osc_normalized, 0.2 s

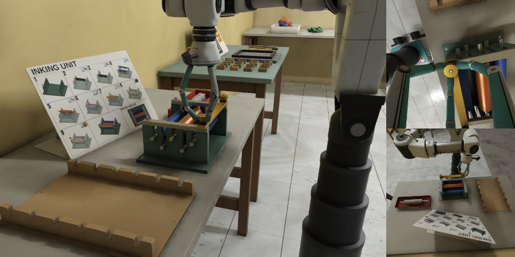R 376 5 154, 0 0 -100, 69 -72 0, 23, tips 0 -18 198, 16 9 199, -16 9 199. Camera 179 836 457, 24 -90 -37, -97 -26 0

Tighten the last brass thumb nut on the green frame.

[0.000, 0.002, -0.001, 0.000, 0.003, -0.656, 0.91, 0.000, 0.011, -0.004, -0.022, -0.017, -0.009, 0.025, -0.008, -0.009]
